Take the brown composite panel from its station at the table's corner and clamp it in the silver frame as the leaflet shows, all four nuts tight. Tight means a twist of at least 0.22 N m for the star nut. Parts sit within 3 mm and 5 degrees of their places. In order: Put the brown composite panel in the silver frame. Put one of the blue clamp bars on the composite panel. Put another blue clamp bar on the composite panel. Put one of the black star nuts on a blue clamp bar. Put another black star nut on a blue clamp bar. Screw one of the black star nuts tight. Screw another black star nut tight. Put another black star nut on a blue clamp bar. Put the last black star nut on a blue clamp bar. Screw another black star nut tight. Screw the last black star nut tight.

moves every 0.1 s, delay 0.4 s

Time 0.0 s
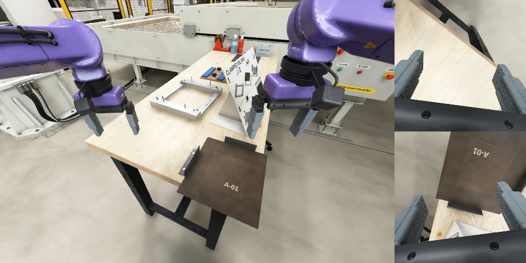C542 R548562314500600501400500495094e607522256 L447576331499600500400499494094e415516254

hold
R500498500 L500498500
R500494500e500494500 L500494500e500494500
R500488500e500488500 L500488500e500488500
R500482500e501481500 L500482500e500481500
R500476499e500477500 L500476499e500477500
R500470500e498473499 L500470500e501474499
R500469500e498472499 L500469500e501473499
R500470500e498472499 L500470500e501473500
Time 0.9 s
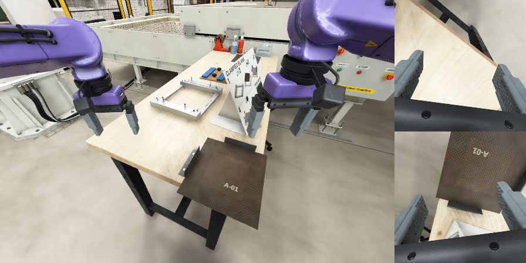C542 R548562314500600500400500495094e607522255 L447576331499600500400499494094e415516253

R500473500e499473500 L500472500e500473500
R500473500e500473500 L500473500e500473500
R500473500e500473500 L500473500e500473500
R500473500e500473500 L500473500e500473500
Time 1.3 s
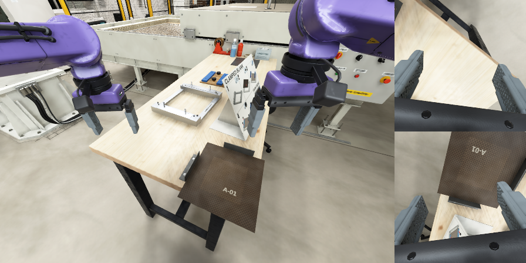C542 R548561314500600501400500495094e606522255 L447574331499600500400499494094e415515253

R500473499e500473500 L500473500e500473500
R500474499e501474500 L500474500e500473500
R500474500e501474500 L500475500e500473500
R500474500e500474500 L500475500e500474500
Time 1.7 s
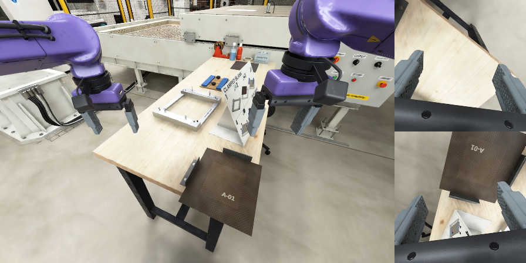C542 R548560314500600500400500495094e606522255 L447574331499600500400499494094e415515253

R500474500e500474500 L500474500e500474500
R500474500e500474500 L500473500e500474500
R500474500e500474500 L500473499e500474500
R500474500e500474500 L500474499e500474500
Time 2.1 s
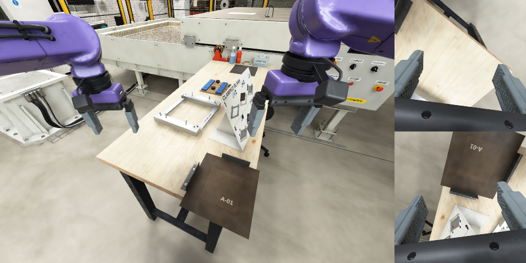C542 R548561314500600501400500495094e606522255 L447574331499600500400499494094e416515253

R500474500e500474500 L500474500e500474500
R500475500e500474500 L500475500e500474500
R500478500e501475501 L500478500e499475501
R500483500e503479501 L500483500e498477501
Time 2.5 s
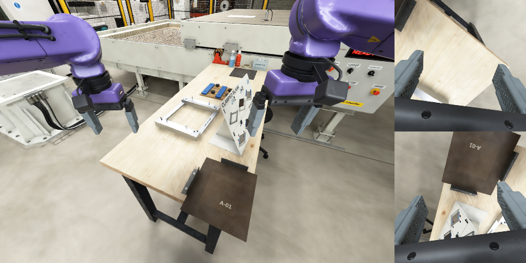C542 R548561314500600501400500495094e606522255 L447574331499600500400499494094e416515253

R500489500e502486501 L500489500e498485501
hold
hold
hold
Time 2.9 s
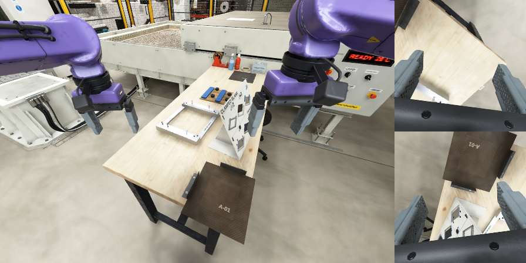C542 R548561314500600501400500495094e606522255 L447574331499600500400499494094e415515253

hold
R501501499499499501500
R503506500497497502500
R506513500494494504500
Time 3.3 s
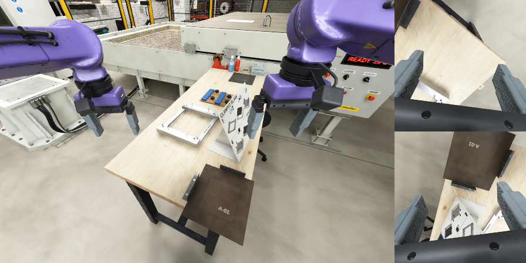C542 R548562314500600500400500495094e607522255 L447576331499600500400499494094e415516254

R509522500490491507500e511511507
R512530499486488511500e515515508
R515538497483485515500e519520510
R516545494481482520500e523527511
R515551490481480525500e526533511
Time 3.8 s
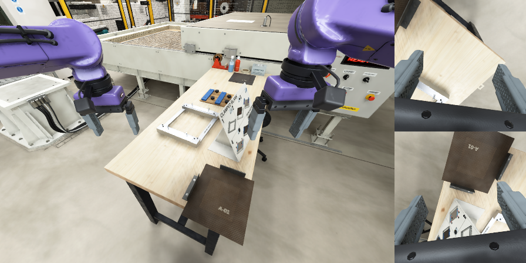C542 R549564314498600498400498492094e609524257 L447576331499600500400499494094e415516254

R514556484480479530500e528539510
R511559478481479536500e529544508
R508560473482482542500e529548504
R503558468484486548500e529553499
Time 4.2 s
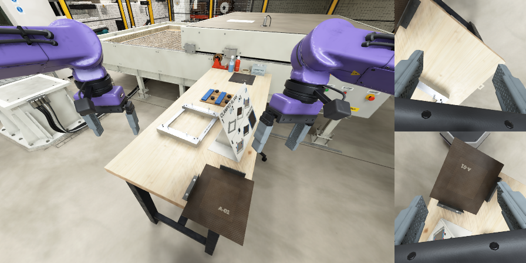C542 R553576313484596478405479477094e615530260 L447576331499600500400499494094e415516254

R498554466487492552500e528558493
R493549466491501555500e526563486
R492545476495513553500e524565475
R495542496497526541500e521567465
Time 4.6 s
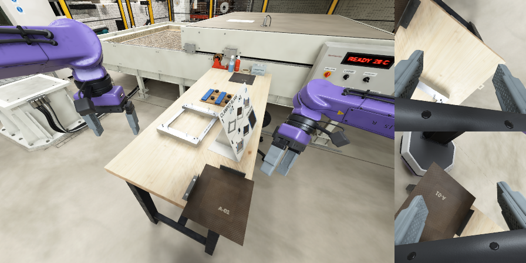C542 R557596306457575450430438466094e625545262 L447576331499600500400499494094e415516254

R501542516498534527500
R507543528496538516500e508565454
R511546529494538510500e501562452
R514549527493537507500e495559450
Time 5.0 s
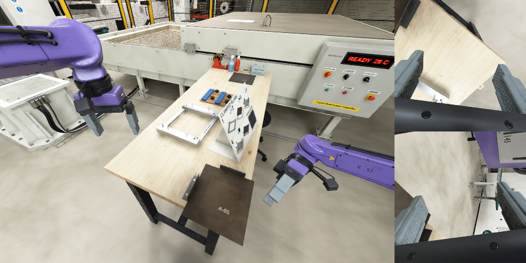C542 R556613295424529442483405474094e634566258 L447576331499600500400499494094e415516253

R516549522492535505500e491548451
R517548517492532503500e487542454
R517546512491529502500e485534458
R515542507492525501500e484529463
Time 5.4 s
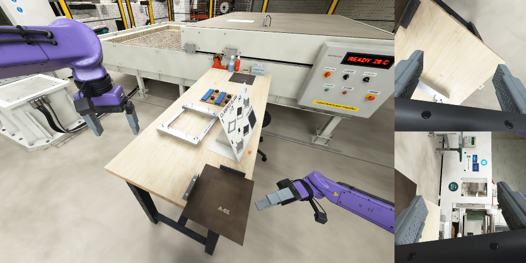C542 R557628301402503479501402481094e637588244 L447576331499600500400499494094e415516254

R513537503493521501500e485522469
R510530501494517501500e487517475
R508523500495512500500e490511482
R505515500496508500500
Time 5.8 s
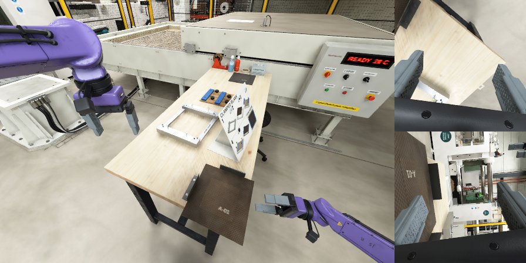C542 R563645308402497518501400490094e633603228 L447576331499600500400499494094e415516254

hold
hold
hold
hold
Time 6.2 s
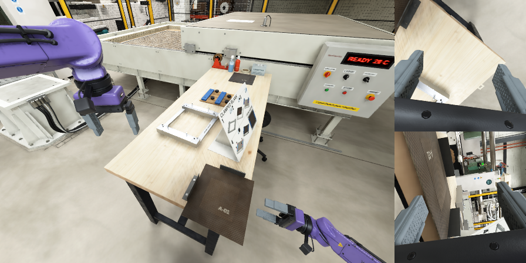C542 R567656309408498539502400498094e629610219 L447576331499600500400499494094e415516254

R497510501501500500464
R495520502501500500460
R490528504500500500460
R487527506500500499470
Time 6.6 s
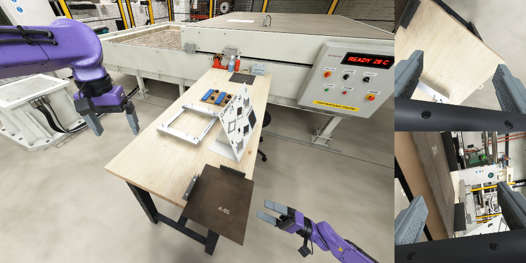C542 R567658309409499542501400500094e628611218 L447576331499600500400499494094e415516254

R483520507
R482511507500500499500
R483504507
R485500507 L500501500500500499496
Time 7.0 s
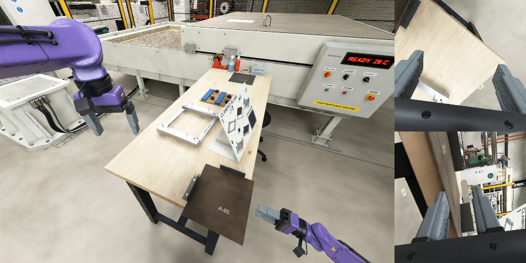C542 R565665310409498542502400499023e626615220 L447576331499600500400499494094e415516254

R490494505 L499506500498502493500
R494488503 L498513500495504486494
R497482502 L497519499493506480500
R496480503 L495522500492506477495
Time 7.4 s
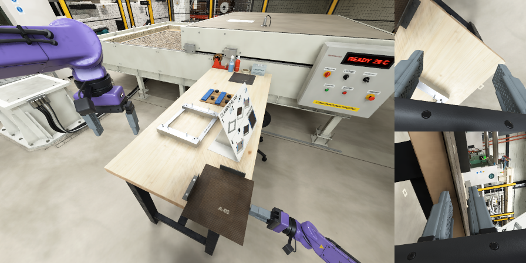C542 R559669312409499542501400499024e624620222 L447576331499600500400499494094e415516254

R490483505 L496521500493506476500
R483490507e497505502 L496520500493506476495
R478495509 L497519501494506476500
R477498510 L496519501494506476495
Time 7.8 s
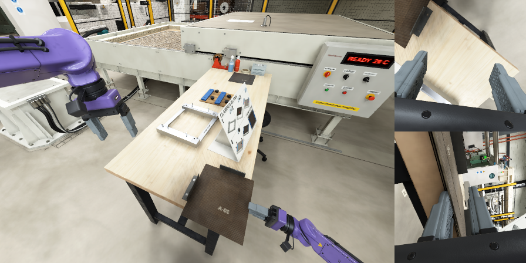C542 R557664313409499542501400499024e624619223 L447580331515599494401515498079e409519256

R478499510 L495519501494506475500
R480498510500500500491 L495519501495506475496
R486498506499500497500 L496519501495505475500
R492498503497500494492 L497519501496504475495
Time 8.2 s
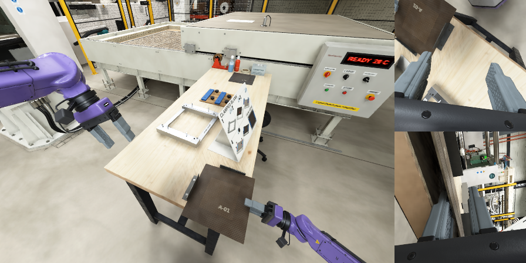C542 R552661316409499542500400499024e624619223 L445587331542589484410543503069e398529260

R497500500496500491500 L499520501496504475500
R498499500496500491495 L500521501496504475495
R498500500497499492495 L502523502496504475500
R498498500497499493500 L503525503496503475497
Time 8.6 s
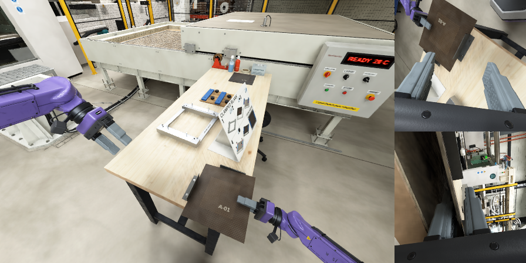C542 R546661319409501542499400500011e623622226 L444594331565572475427568505060e391540264

R498498500 L507526504497502476500
L511528504497501477500
L517530503498501479500
R499498500 L523531503498501482500
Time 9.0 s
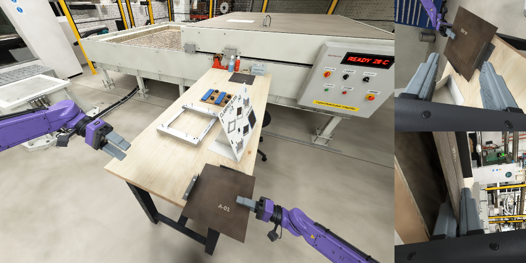C542 R546662319410514542487401505007e628616229 L445601332581549468450587504052e387551269

R501490499 L528531504499500487500
R503479498 L530530505499500490503
R505469496 L533529506499500493500
R505463494 L534530506499500494495
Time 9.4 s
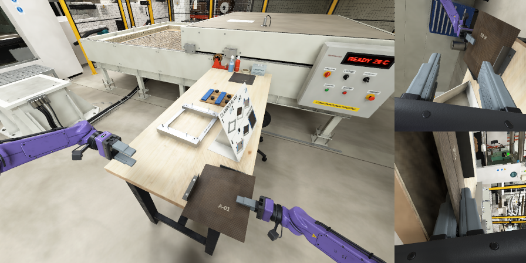C542 R546661319411517542485401507006e629613230 L449611333591524465475597502052e387562276

R501462494501499502500 L534530506500500494500
R495463496502499503500 L533530505500499494500
R485470498503498506500 L533528505500499494500
R477477499503497508500 L533526505499499495500
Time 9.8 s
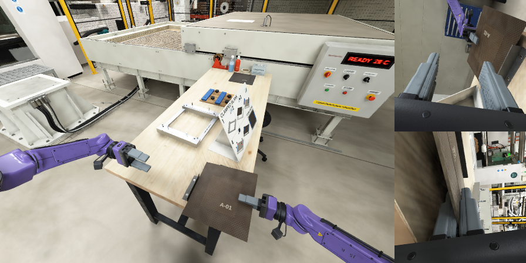C542 R547654318411518541484402507006e632608229 L460622335593512464488599501055e392571283

R471483499503496509500e493521507 L528522504499500496500
R470486500504497509500e491525507 L521517503499500497500
R473488499504497508500e490525506 L512510502
R477490499503498507500
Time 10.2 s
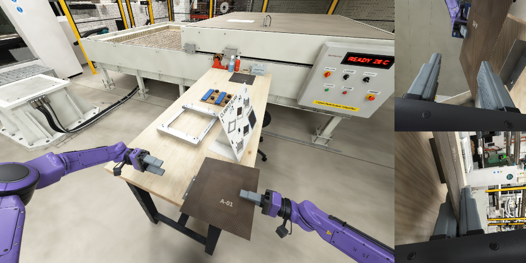C542 R545643317410514541487401505006e634601228 L472632336593505464495600500050e400579290

R485493499502498505500
hold
hold
hold
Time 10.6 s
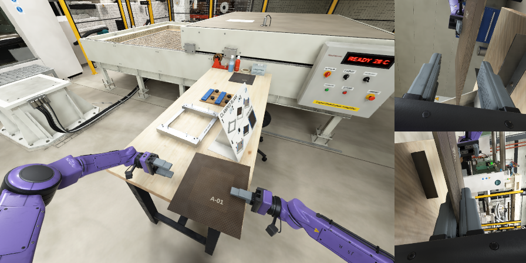C542 R535638317407504537496400501006e632608231 L479637337593501464499600499050e406586294

L507501496500499499494
L514503492500499498488
R500499499501500502500 L521505488
L524505488500499499497
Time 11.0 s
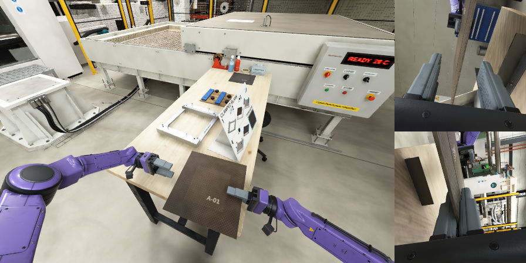C542 R532637317407501536498400500006e631611232 L479637338593501464499600499050e406586294

L526504488
L527502488500500500497
L528500489
L528498490
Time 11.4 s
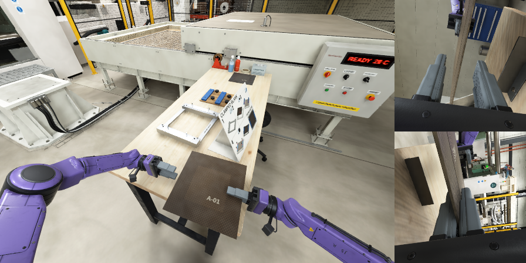C542 R532637317407501536499400500006e631611232 L484639335594499465500600499035e407586294

L526499491
L522499492
L514500495
L507500497500499500503
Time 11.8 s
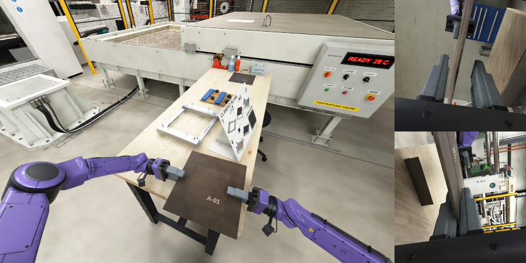C542 R532637317407501536499400500006e630612231 L493639331594499465501600499032e408586295

hold
L500500500500500500465
hold
hold
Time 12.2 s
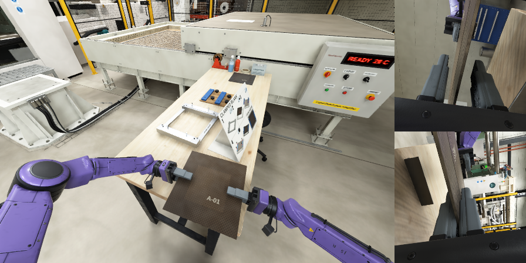C542 R532637317407501536499400500006e630612231 L500639329594499465501600499034e410585297

hold
hold
hold
hold
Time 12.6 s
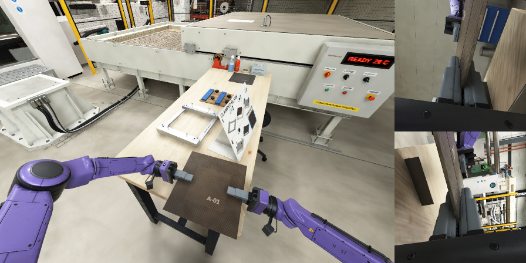C542 R532637317407501536499400500007e630612231 L500639329594499465501600499007e411585297

hold
R500498500501500501533
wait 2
R500500499500500501500
R505500497
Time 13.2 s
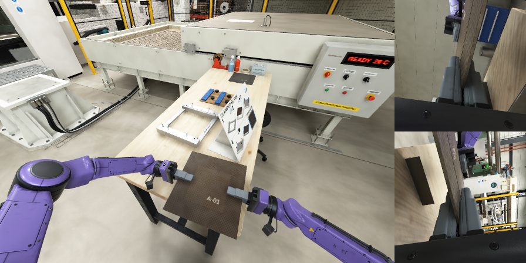C542 R532637317407502536498400500007e631611232 L500639329594499465501600499007e411585297

R513500494
R523500491
R531499489
R536498487
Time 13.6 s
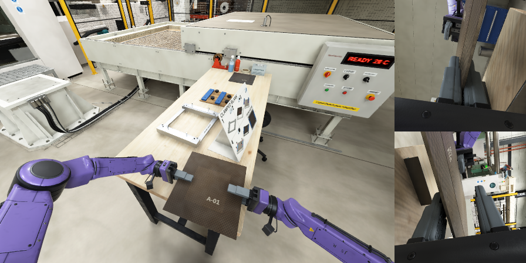C542 R532637317407501536499400499040e630612232 L500639329594500465500600499007e411585297

R538498486
R538497487498500495505 L496498501500498499500
R537496491494500487500e504469477 L490497505500495500500
R535494494491500480500 L482496511500491500500
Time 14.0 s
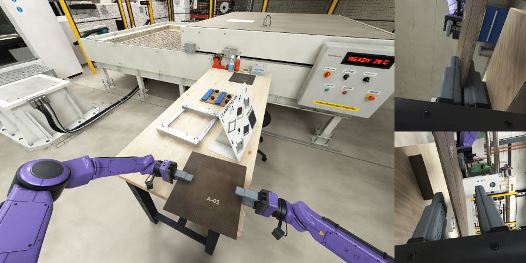C542 R540637314407501536499400500040e632608227 L500639329594500465500600499007e411585297

R531491496489500476500 L474495518499487501500
R529490497488500474500 L467494523499483502500
R527489499487501473500 L461493526498480502500
R527489500487501472505 L458493526499479502500
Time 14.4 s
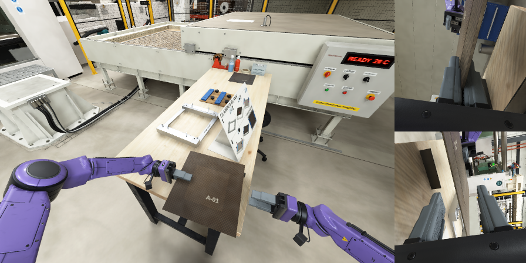C542 R553636310407510536490401504045e632600218 L498639330595501468499600500007e409585296

R528489500488501472500 L459495526499479501500
R529489500488501472500 L462496528499479501500
R531490499488502472500 L466497530499479501500
R531489499488502472500 L470498533499479502500
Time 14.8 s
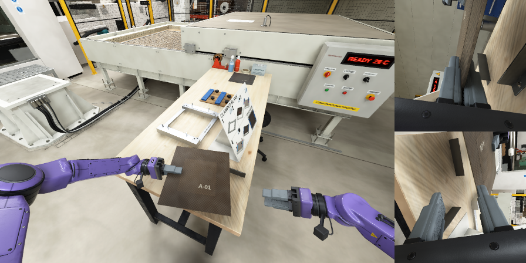C542 R564633309416543533461410518045e634587214 L487637338599504489496600498007e401581291

R531489499488502472500 L474498532499479502500
R531488499488502472503 L478497533499479502500
R531487499489502472500 L480497534499478501500
R531486499489502472500 L483496535499478501500
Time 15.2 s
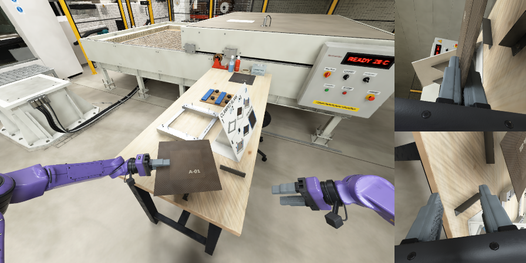C542 R574630308435572526435430530050e635579214 L474637348599507515494600495007e392579284

R531485498489502472500 L484495535499478501500
R531484498489502473503 L486494534499479501500
R529485498490502474500 L488494534500479501500
R522487499493502480500 L489494534500478501500
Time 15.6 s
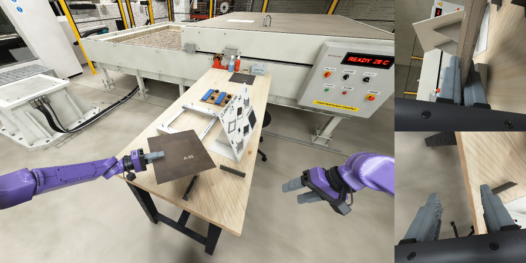C542 R585626308462591515418460540053e636575220 L467636360591511540492599492007e388578279

R513492500496501488500 L489495533500478501500
L488495532500478501500
L488495532501479501500
R500500499500500499500 L490495529501482501500
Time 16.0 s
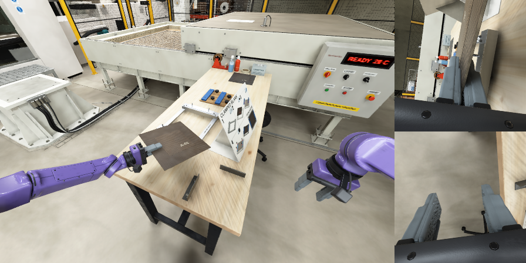C542 R595621307493600503411492545056e638574229 L462635373576514563492599488007e386579277

L493496523501485501500
L496497515501490500500
L499498507501494500500
L500498502
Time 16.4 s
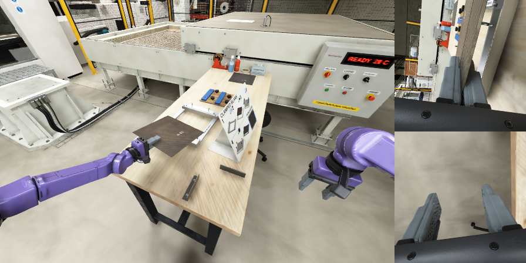C542 R597619307500600501411499545056e638574233 L457634385556516581493599485007e386586276

hold
hold
hold
L501498500502500500500
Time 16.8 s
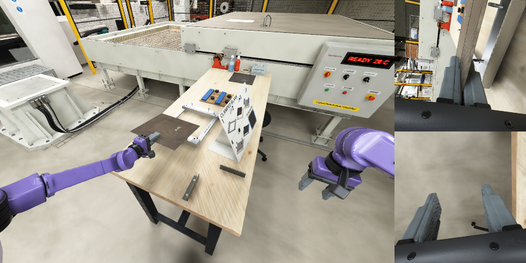C542 R597620307500600501411500545056e638574233 L456634390546517587494599484007e388588279

hold
R501500498
hold
hold
hold
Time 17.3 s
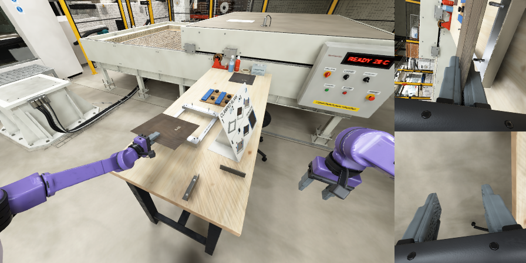C542 R597620307500600501411500545056e638574233 L456633390546516587494599485007e388587279

hold
B500500502
B500500507
B500500515
B500500524
R498499500 L498499499 B500500532
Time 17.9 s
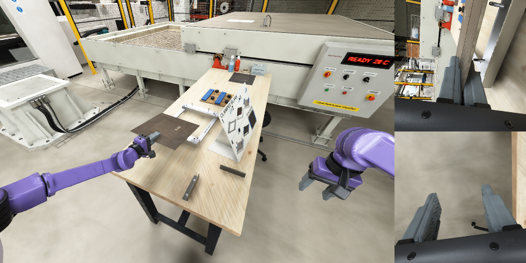C542 R597620307500600501411500545056e638574233 L456633390546516587493599485007e388588279

B500500539
L498499499 B500500546
B500500553
L499498499 B500500559
